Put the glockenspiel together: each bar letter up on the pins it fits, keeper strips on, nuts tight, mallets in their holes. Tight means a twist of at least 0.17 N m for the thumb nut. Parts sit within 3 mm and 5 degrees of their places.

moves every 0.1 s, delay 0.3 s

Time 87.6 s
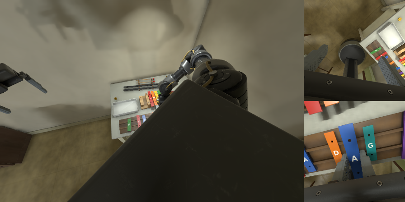C557 R519686340499600500597500524024e562580371 L381580303500600500566500575110e386507242 E451557

R511499538499500505500
R512500539499500505500
R511499540499500505500
R511499539499500505500e511488498
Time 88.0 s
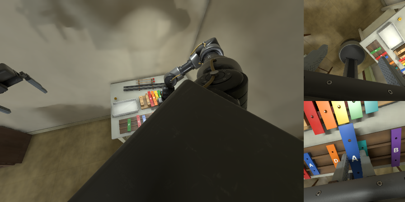C557 R523682352494600499597506524024e572572370 L381580303500600500566500575110e386507242 E451557

R511499539499500505500
R511499537500500504500
R510499533500501504500
R509499529500501504500
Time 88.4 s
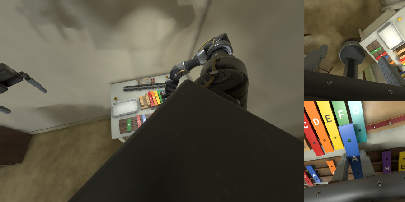C557 R528682368487599497596513524024e579567368 L381580303500600500566500575110e386507242 E451557

R508500525499500503500
R506503519499500502500
R504506514500500502500
R502508508
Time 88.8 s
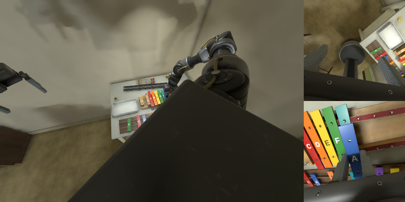C557 R532681382481598496595520523024e581565368 L381580303500600500566500575110e386507242 E451557

R501509504
R500507500
R500505499
R500504499
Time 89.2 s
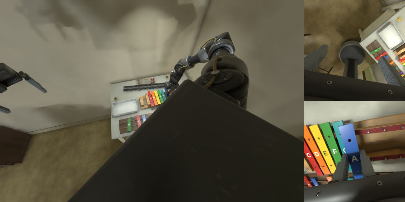C557 R534684389478597495595522523024e580566368 L381580303500600500566500575110e386507242 E451557

R500504500
R500504500
R500503500
R501502500
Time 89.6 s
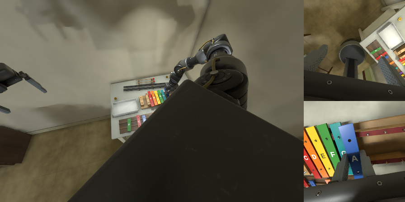C557 R534686389478597495595522523024e578568368 L381580303500600500566500575110e386507242 E451557

R501501500
R500501500
R499501500
hold
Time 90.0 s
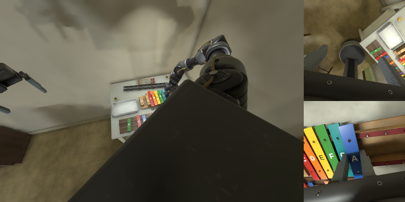C557 R534688389478598495595522523024e577569368 L381580303500600500566500575110e386507242 E451557

hold
hold
R500500499
hold
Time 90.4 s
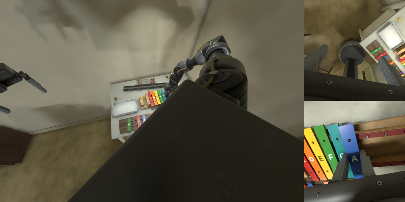C557 R534689389478598495595522523024e577570368 L381580303500600500566500575110e386507242 E451557

R500501500
R500502500
R500503500
R500504500
hold
R501501500
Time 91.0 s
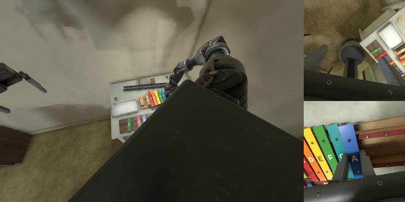C557 R534689389478597495595522523024e577570369 L381580303500600500566500575110e386507242 E451557

hold
hold
hold
R499500500500500500514
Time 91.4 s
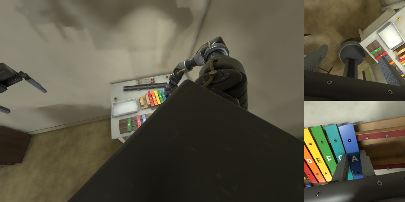C557 R534691389478598495595522523024e576571369 L381580303500600500566500575110e386507242 E451557

R499500500500500500512
hold
R500499499
hold
hold
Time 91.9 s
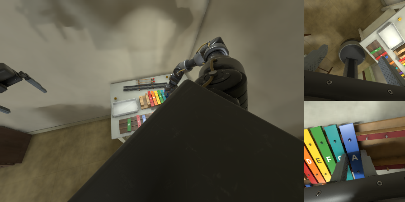C557 R534691390478598495595522523035e576571369 L381580303500600500566500575110e386507242 E451557

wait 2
R501498500
R501494500
R501488499
R501483498
R503481492500500499500
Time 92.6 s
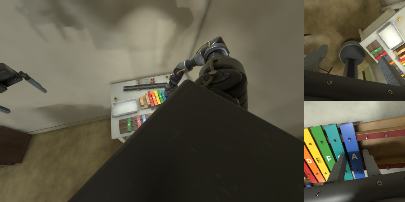C557 R534690389478598495595522523036e576571369 L381580303500600500566500575110e386507242 E451557

R506482484500500497500
R510489473500500496500
R515496464501500495500
R519500457501499494500
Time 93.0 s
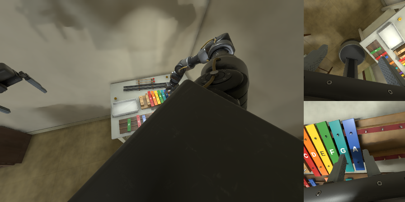C557 R535684387479598496595521523036e580567368 L381580303500600500566500575110e386507242 E451557

R519500452501499493500
R520500450501500493500
R520501450501500493500
R520503455501500494500
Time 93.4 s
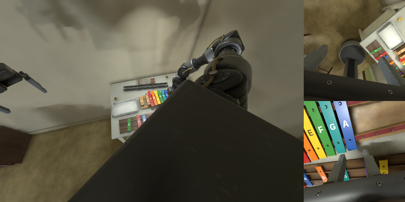C557 R541682372487599497596513524036e586563365 L381580303500600500566500575110e386507242 E451557

R517507462501500494500
R513515473e492510503
R508523484500500498500
R504524494
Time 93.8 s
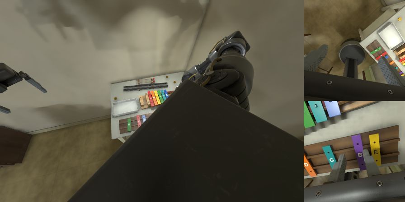C557 R550682353496600499597504524036e590563363 L381580303500600500566500575110e386507242 E451557

R502520498500499499500
R500514499
R499508499
hold
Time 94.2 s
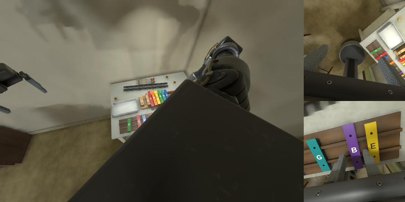C557 R553691347500600499597501524036e586568364 L381580303500600500566500575110e386507242 E451557

R500501500
hold
hold
hold
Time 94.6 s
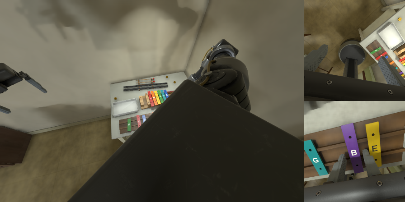C557 R553694347500600499597500525036e584571365 L381580303500600500566500575110e386507242 E451557

R499501500
R499502500500501500500
R499505500501501500500
R499508501
R499510500
R500509500
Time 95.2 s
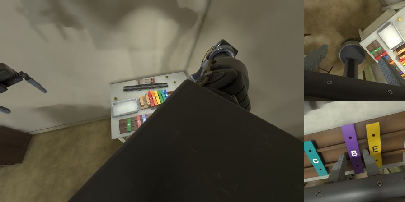C557 R552695347500600499597500525036e583572365 L381580303500600500566500575110e386507242 E451557

R500506499
R500504500
hold
hold
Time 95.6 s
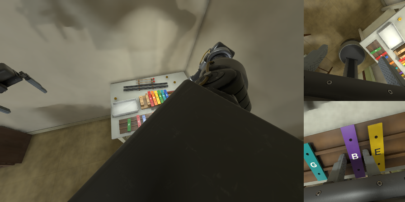C557 R552699347500600500597500524036e582575365 L381580303500600500566500575110e386507242 E451557

hold
R500500500500500500464
hold
hold
hold
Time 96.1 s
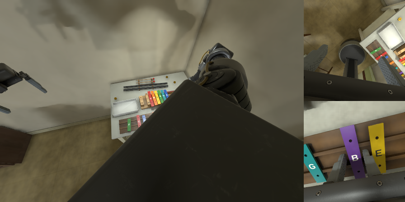C557 R552700347500600500597500524036e581576365 L381580303500600500566500575110e386507242 E451557

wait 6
R500498500
R500496500
R499493500
R499489500
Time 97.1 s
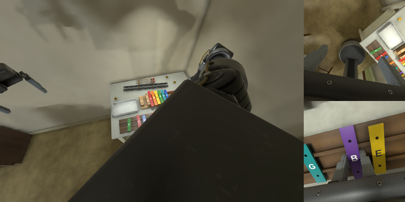C557 R552700347500600500597500524024e581576365 L381580303500600500566500575110e386507242 E451557

R499485500
R499482500
R499477500
R499474501
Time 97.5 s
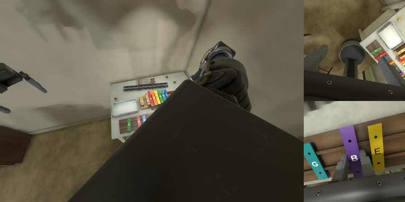C557 R552696347500600500597500524024e582574365 L381580303500600500566500575110e386507242 E451557

R499473508500500501500
R497476517499500503500
R495484527499500504500
R492494535499501505500
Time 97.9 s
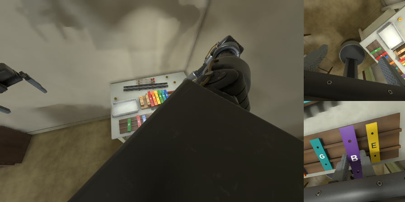C557 R551687347500600500597500524024e587567364 L381580303500600500566500575110e386507242 E451557

R491499538499500505500
R491499540499500506500
R491499541499500506500
R492498539499500505500
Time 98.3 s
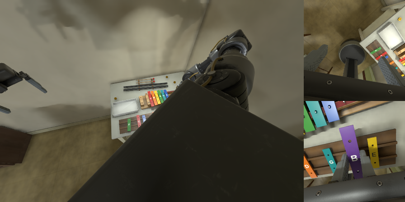C557 R549682359494600499597506523024e590561363 L381580303500600500566500575110e386507242 E451557

R492499537499500505500
R492500534499500505500
R492500531500500504500
R493499527500501504500
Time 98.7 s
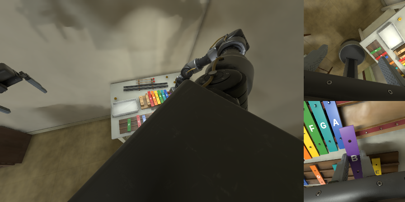C557 R545681376486599497596515523024e589561364 L381580303500600500566500575110e386507242 E451557

R494502521500500503500
R496506516499500502500
R497509509500500501500
R499510503e491505504
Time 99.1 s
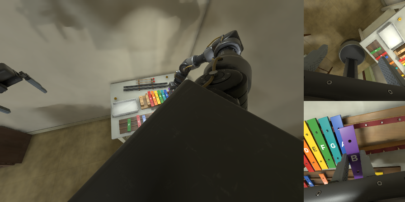C557 R543681387480598496595520523024e586563365 L381580303500600500566500575110e386507242 E451557

R500508500
R499504500
R500503499
R500503500
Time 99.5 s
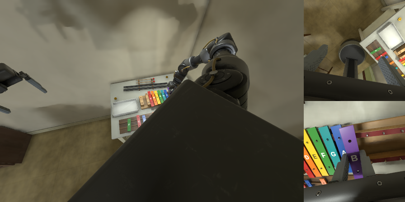C557 R542686391478598495595522523024e582566367 L381580303500600500566500575110e386507242 E451557

R500503500
R500503500
R500502500
R500501500
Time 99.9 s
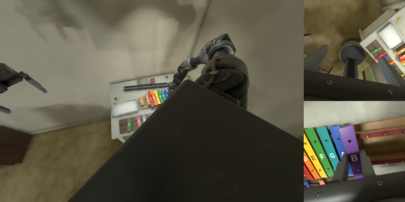C557 R541687391478598496595522523024e580567368 L381580303500600500566500575110e386507242 E451557

R500501500
R500501499
hold
hold
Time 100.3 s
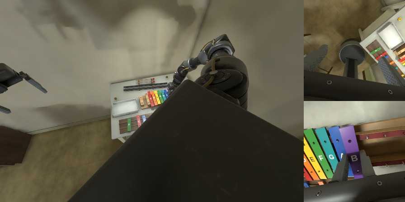C557 R541688391478598496595522523024e580568368 L381580303500600500566500575110e386507242 E451557

hold
R500500500
hold
R500501499
R500502499
R500503499
R500503499
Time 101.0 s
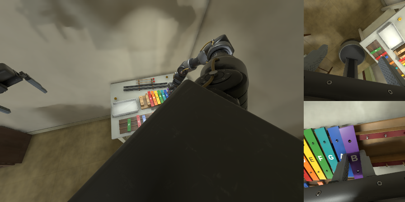C557 R541689391478598496595522523024e580568368 L381580303500600500566500575110e386507242 E451557

R500503500
R500503500
hold
R500501499
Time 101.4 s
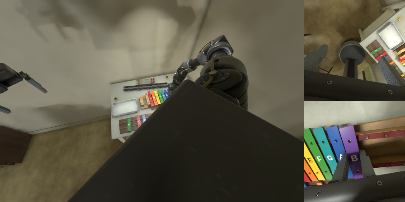C557 R541690391478598495595522523024e579569368 L381580303500600500566500575110e386507242 E451557

hold
hold
R500500500499499500515
R500500500499499500512
R500500500500500500500
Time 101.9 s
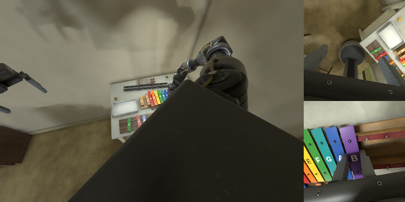C557 R541691391478597496595522523024e579570368 L381580303500600500566500575110e386507242 E451557

hold
hold
hold
R500498500
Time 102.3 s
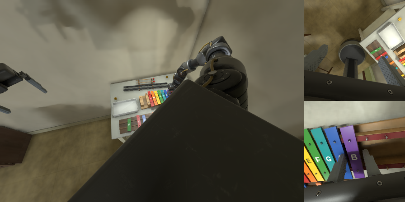C557 R541691391478597495595523523036e578570368 L381580303500600500566500575110e386507242 E451557

R500494500
R500488500
R498482498
R492480493
R485482487500500499500
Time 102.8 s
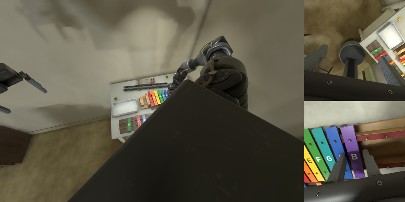C557 R542690391478597495595522523036e579569368 L381580303500600500566500575110e386507242 E451557

R476489478500500498500
R468495470500500497500
R463500465501500496500
R462501464501500496500
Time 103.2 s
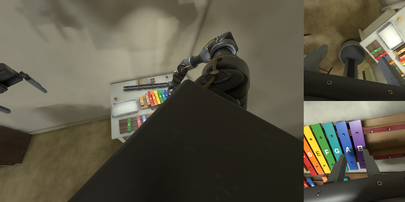C557 R538683389479598495595522523036e582565367 L381580303500600500566500575110e386507242 E451557

R461502463501500497500
R462502464500499497500e469513509
R462502463500499496500e464514510
R463501464501500496500e461515508
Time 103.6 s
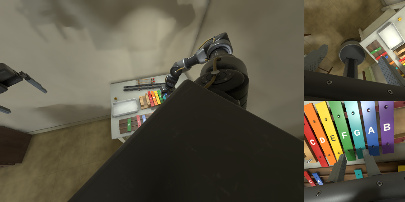C557 R524682375484599496596517523036e577567369 L381580303500600500566500575110e386507242 E451557

R461500462501500496500e457517507
R461498462501500496500e452517505
R460499461500500496500e447518503
R459499462500500497500e443517499
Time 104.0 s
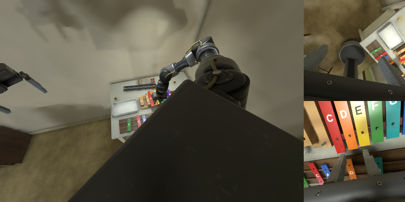C557 R509683360488599497596512524036e563573373 L381580303500600500566500575110e386507242 E451557

R460500463501500497500
R461501464501500496500
R463502467501499496500
R466504469500499497500
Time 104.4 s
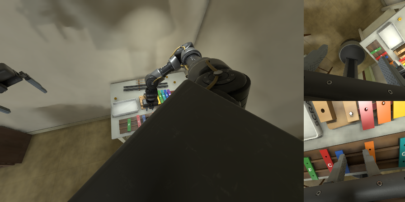C557 R492682345493600498597507524036e542580374 L381580303500600500566500575110e386507242 E451557

R475513476500500498500
R484521484500500498500
R493524493
R499521498
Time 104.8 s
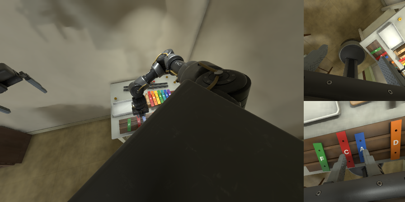C557 R477683331498600499597502524036e519587369 L381580303500600500566500575110e387507242 E451557

R501514500
R500508499
hold
R500501500
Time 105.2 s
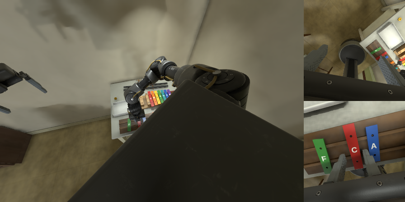C557 R473692327500600499597500524036e513593364 L381580303500600500566500575110e386507242 E451557

hold
hold
hold
hold
